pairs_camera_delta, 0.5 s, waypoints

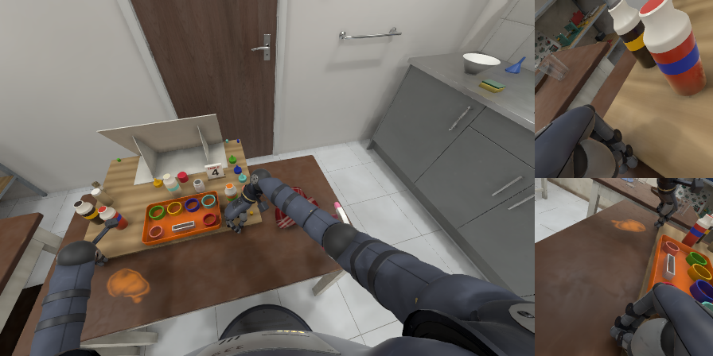R -107 191 729, 6 80 59, -96 20 -18, 0, tips 15 48 122, 23 49 125, 6 48 124, -10 44 56, -22 42 51. L -559 280 658, 0 64 77, 95 25 -21, 0, tips 14 -57 118, 21 -39 121, 5 -39 118, -10 -43 57, -21 -41 52. Base. Camera 702, 0 -64 -77

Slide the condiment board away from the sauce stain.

R: position x=+0 y=-1 z=-4 rotation rx=+0.0 ry=+0.1 rz=+0.0 thumb thumb_x=+0 thumb_y=+1 thumb_z=+0 index index_x=-1 index_y=-2 index_z=-1 middle middle_x=+0 middle_y=-2 middle_z=-1 ring ring_x=+0 ring_y=-1 ring_z=+0 little little_x=+0 little_y=+0 little_z=+0 | L: position x=+0 y=-2 z=+2 rotation rx=+0.3 ry=+0.1 rz=+0.0 thumb thumb_x=+4 thumb_y=-10 thumb_z=-5 index index_x=-2 index_y=+5 index_z=-2 middle middle_x=+0 middle_y=+2 middle_z=+0 ring ring_x=+0 ring_y=+0 ring_z=-1 little little_x=+0 little_y=+0 little_z=-1 | base forward=+0 left=+0 turn_left=+0.0
